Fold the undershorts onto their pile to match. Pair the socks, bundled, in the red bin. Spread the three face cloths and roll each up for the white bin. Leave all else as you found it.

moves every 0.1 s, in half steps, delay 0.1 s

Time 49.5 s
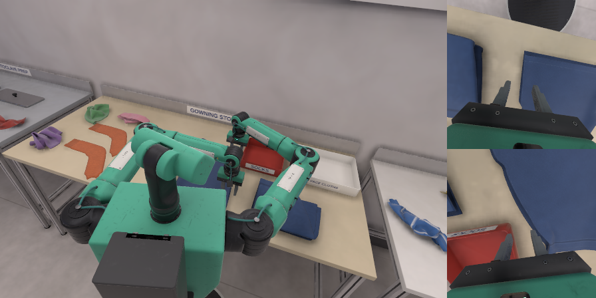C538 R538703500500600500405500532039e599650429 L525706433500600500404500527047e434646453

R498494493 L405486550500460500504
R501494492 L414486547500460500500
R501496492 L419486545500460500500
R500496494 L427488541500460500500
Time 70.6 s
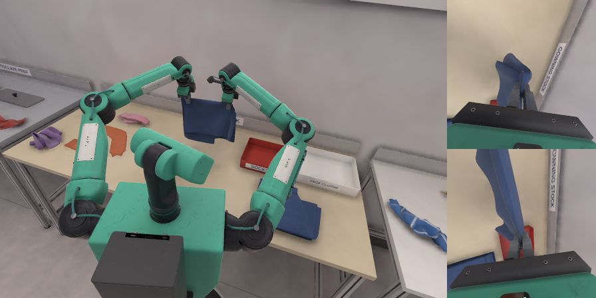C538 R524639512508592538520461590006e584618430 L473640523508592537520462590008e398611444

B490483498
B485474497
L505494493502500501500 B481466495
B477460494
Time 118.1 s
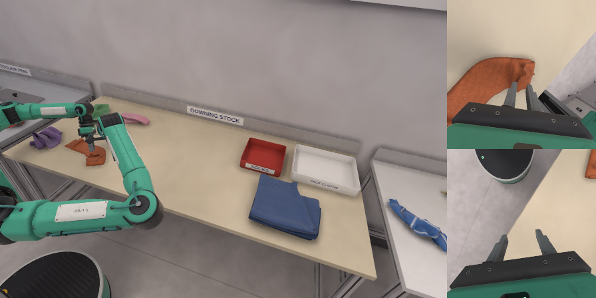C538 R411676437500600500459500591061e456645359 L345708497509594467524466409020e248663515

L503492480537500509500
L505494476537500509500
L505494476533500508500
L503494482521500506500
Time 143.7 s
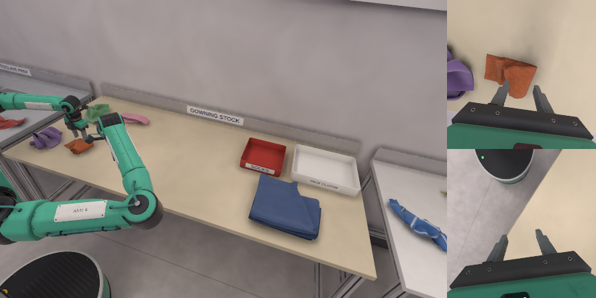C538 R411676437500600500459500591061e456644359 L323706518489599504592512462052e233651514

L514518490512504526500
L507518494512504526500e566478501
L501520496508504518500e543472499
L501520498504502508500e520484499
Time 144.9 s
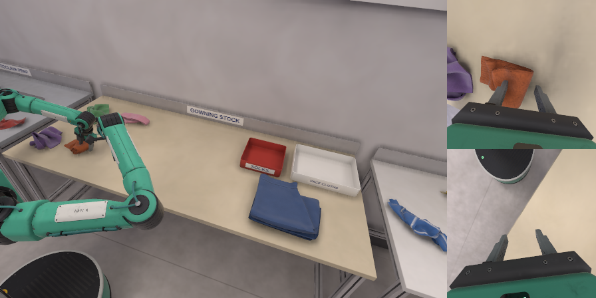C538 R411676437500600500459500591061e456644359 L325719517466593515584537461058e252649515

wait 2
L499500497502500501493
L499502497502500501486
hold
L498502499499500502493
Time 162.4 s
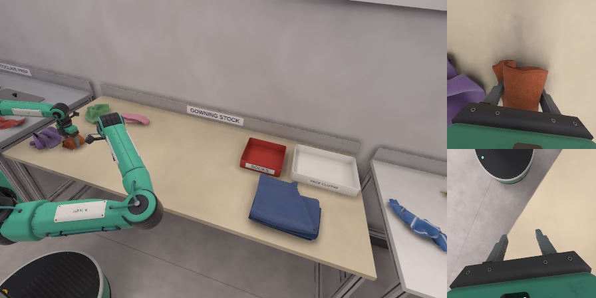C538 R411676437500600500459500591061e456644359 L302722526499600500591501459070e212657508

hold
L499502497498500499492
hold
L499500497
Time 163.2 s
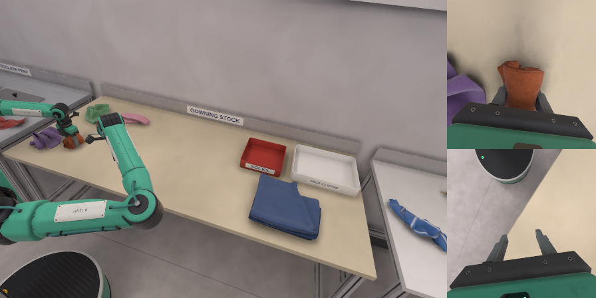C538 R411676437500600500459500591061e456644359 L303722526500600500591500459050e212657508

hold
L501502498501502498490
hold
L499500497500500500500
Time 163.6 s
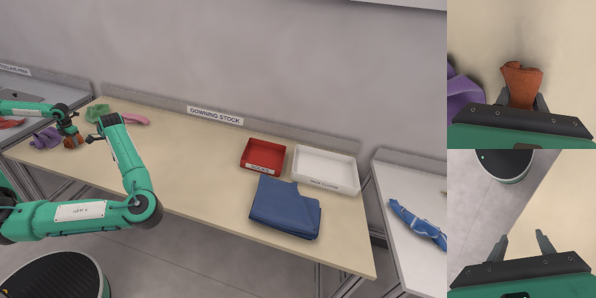C538 R411676437500600500459500591061e456644359 L303722526500600501591500458040e212657508

hold
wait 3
L501502498498500499490
L501502498498500499490
L499500497500500500490
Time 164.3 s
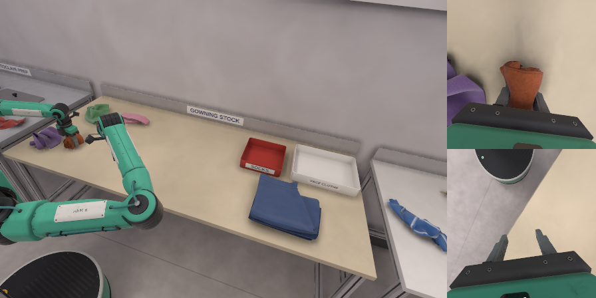C538 R411676437500600500459500591061e456644359 L303722526500600500591500459040e212657508

hold
hold
hold
hold
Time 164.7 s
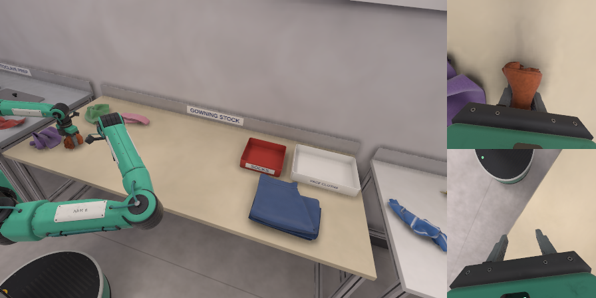C538 R411676437500600500459500591061e456644359 L303722526500600500591500459031e212657508

hold
L501500498500500500493
hold
hold
hold
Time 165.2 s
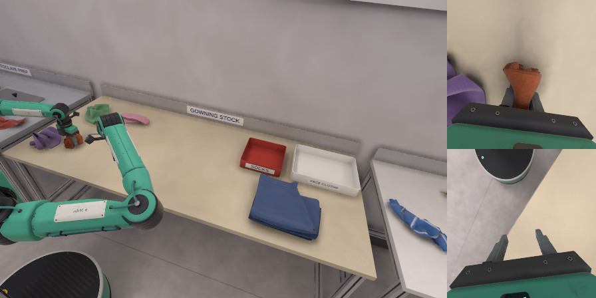C538 R411676437500600500459500591061e456644359 L303722526499600500591501459026e212657508

L499500497498500499490
L499500497498500499490e504496501
Le504496501
hold
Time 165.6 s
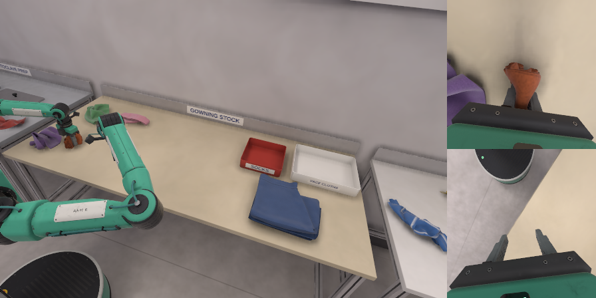C538 R411676437500600500459500591061e456644359 L303722526500600500591500459021e212657508

hold
L499500497501500498490
hold
L499500497500500500500
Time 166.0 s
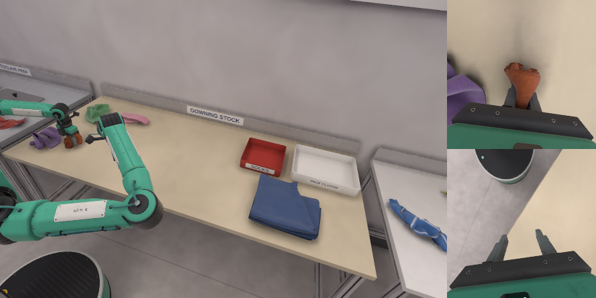C538 R411676437500600500459500591061e456643358 L303722526500600500591500459019e212656508

hold
hold
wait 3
L501486498
L501474498
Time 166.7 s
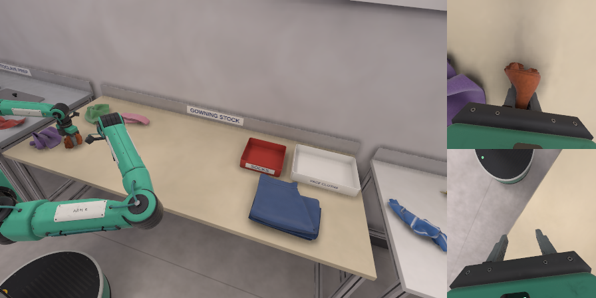C538 R411676437500600500459500591061e456643358 L303722526500600500591500459019e212656508

L501468498
L500466500
L500464500
L504464501
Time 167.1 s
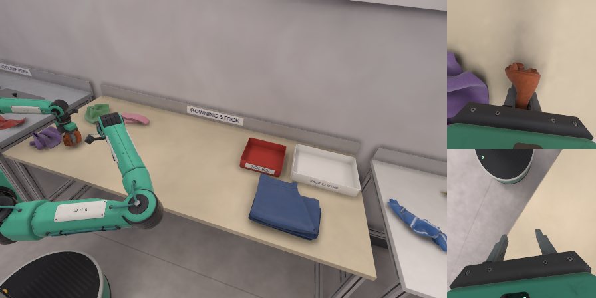C538 R411676437500600500459500591061e456643358 L303716526500600500591500459019e212654508

L511458506500508500500
L519454513500516500500
L531450526501518498500
L540446536500518500500
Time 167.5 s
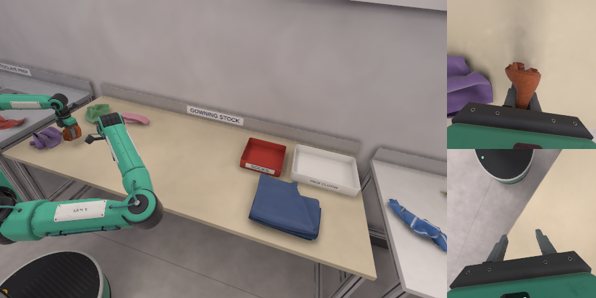C538 R411676437500600500459500591061e456643358 L305708528500600500589500454019e214651509

L550446544500518500500e564470517
L555450548500518500500e567476516
L557460549501518498500e567486514
L555470548501518498500e568490512
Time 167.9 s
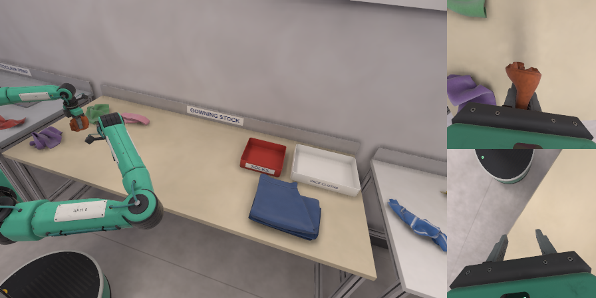C538 R411676437500600500459500591061e456643358 L316697537499600500582500443019e226646512

Re500508504 L552480545501518498500e569492511
L550486542503518499500
L550492542502516501500
L553492541500516500500
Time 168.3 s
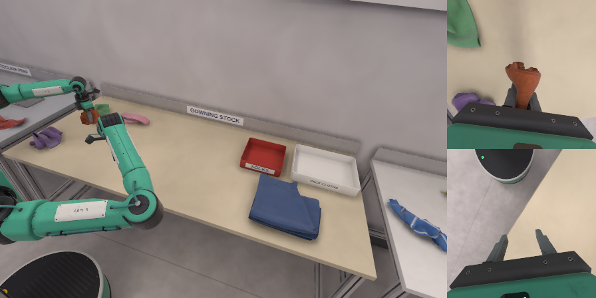C538 R411676437500600500459500591061e456644359 L327693547500600500574500433019e240644514

L553494541501516498500
L554494544503516499500
L554494544503516499500
L557496542500516500500
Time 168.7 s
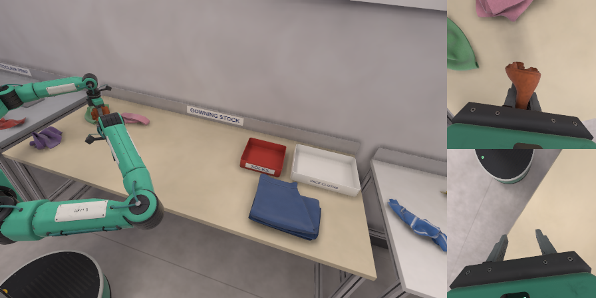C538 R411676437500600500459500591061e456644359 L339691557500600500567500425019e256644514

L560498546500516500500
L557500542503514499500
L533500525503510499500
L508498507
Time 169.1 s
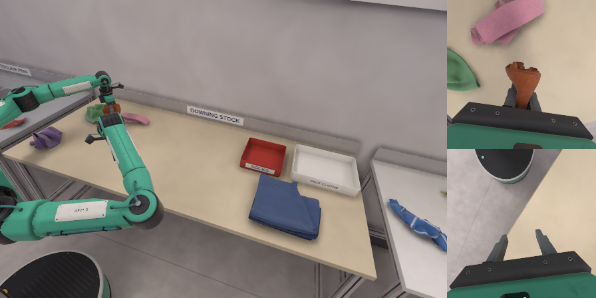C538 R411676437500600500459500591061e456644359 L352691566500600499559500419019e277643511

hold
hold
hold
hold
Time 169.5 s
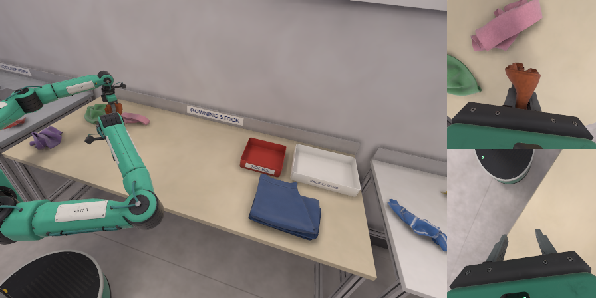C538 R411676437500600500459500591061e456644359 L353691568500600500557500418019e280643510

hold
hold
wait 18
B501498500
B504493499
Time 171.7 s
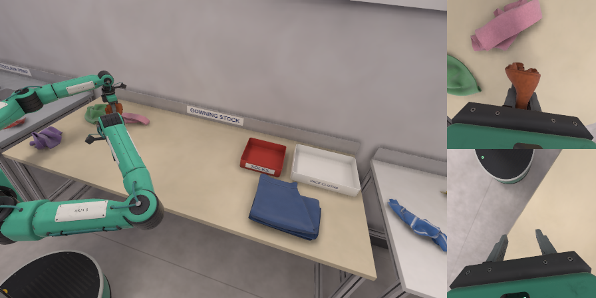C538 R411676437500600500459500591061e456644359 L353691568500600500557500418019e280643510

B507487497
B509481496
B512476495
B515470494
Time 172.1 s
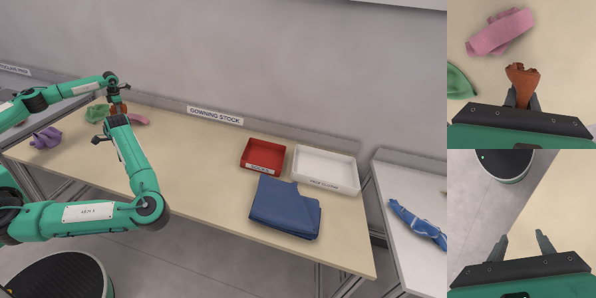C538 R419676436500600500460500592061e462644357 L362691567500600500557500418019e287643509

B517465493
B519460493
B522456492
B524451490
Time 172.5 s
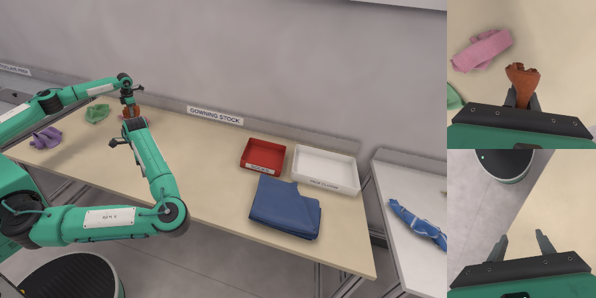C538 R437676432500600500462500593061e478644353 L383691564500600500555500416019e305643508

B526448489
B528444489
B529441489
B530438488
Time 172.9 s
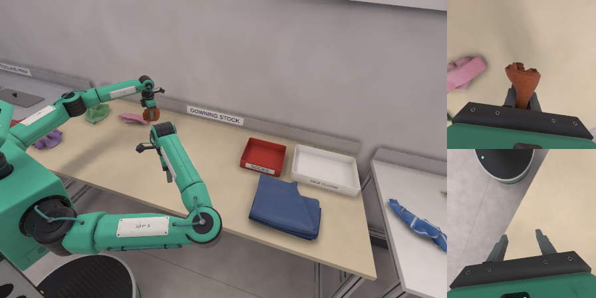C538 R465676425500600500465500594061e502644346 L415691560500600500552500415019e334643506

B531436487
B531435487
B532433487
B533432487
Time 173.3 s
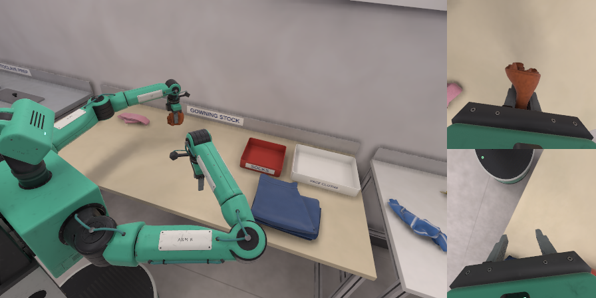C538 R497676416500600500469500595061e531644335 L452691552500600500549500413019e369643502

B533433487
B533433487
B532435487
B531435487
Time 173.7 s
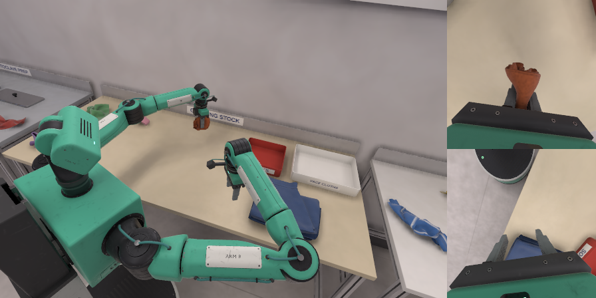C538 R531676406500600500472500596061e561644324 L491691544500600500546500411019e406643497

B530438488
B530440488
B528443489
B526445490
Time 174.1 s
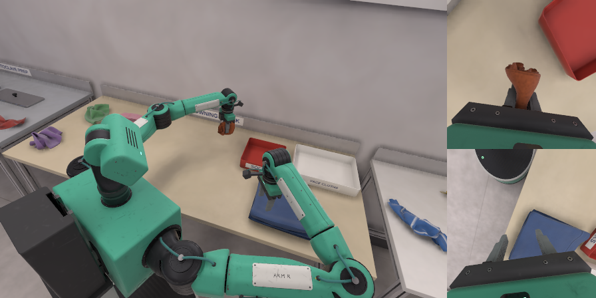C538 R561676395500600500476500597061e589644312 L527691534500600500542500409019e440643491

B525449490
B523454490
B521459492
B518463493
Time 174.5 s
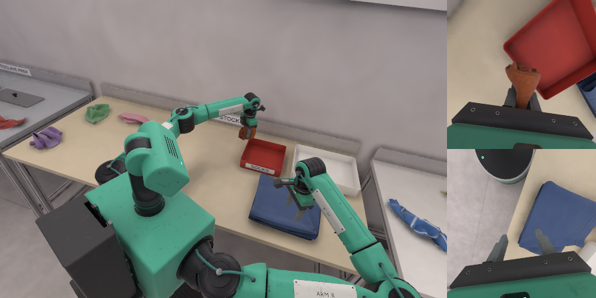C538 R586676385500600500479500598061e612644301 L555691525500600500540500408019e468643484

B516467494
B513473495
B511479496
B508484496
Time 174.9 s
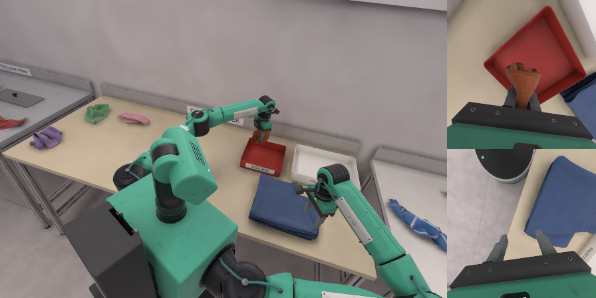C538 R600676379500600500480500598061e626644294 L572691520500600500538500408019e486643480

B505490498
B502496499
hold
hold
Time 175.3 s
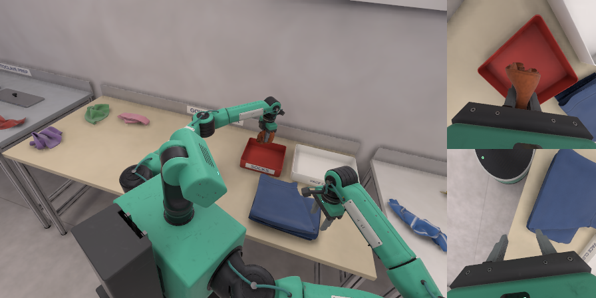C538 R604676378500600500481500598061e631644292 L577691518500600500537500407019e492643478

hold
hold
hold
hold
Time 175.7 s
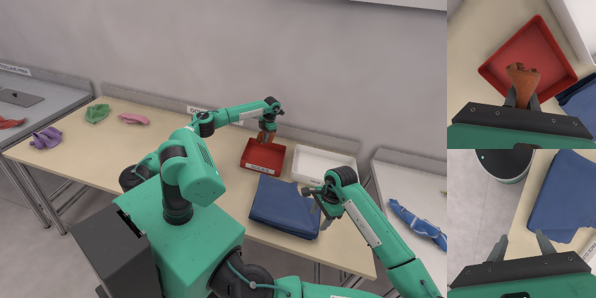C538 R604676378500600500481500598061e631644291 L577691518500600500537500407019e493643478

hold
hold
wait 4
L500526494
L504556489
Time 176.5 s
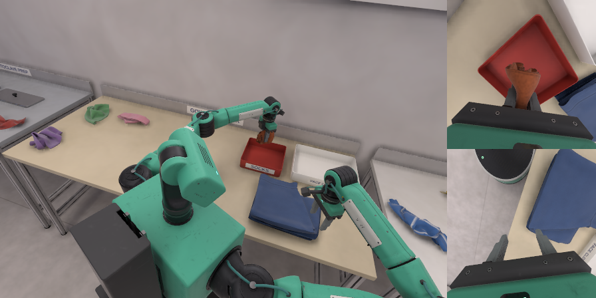C538 R604676378500600500481500598061e631644291 L577691518500600500538500407019e492643478

L505568487
L504560489
L503552491
L501544492
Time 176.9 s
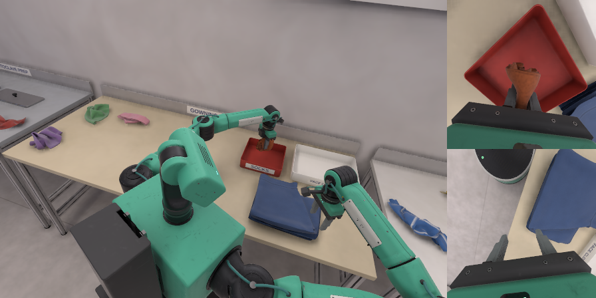C538 R604676378500600500481500598061e631644291 L579704516500600500538500407019e492650479

L500538496
L499534497
L499530497
L499530497
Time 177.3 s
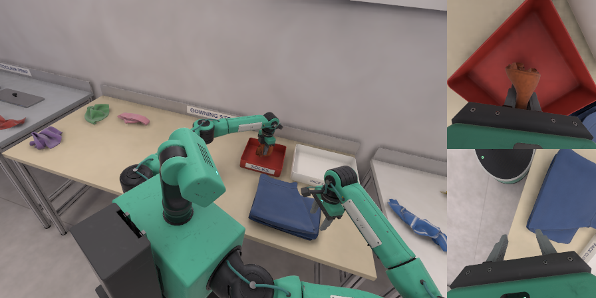C538 R604676378500600500481500598061e631644291 L579713515500600500537500407019e493654479

L496524499
L496520499
L496516499
L498512499
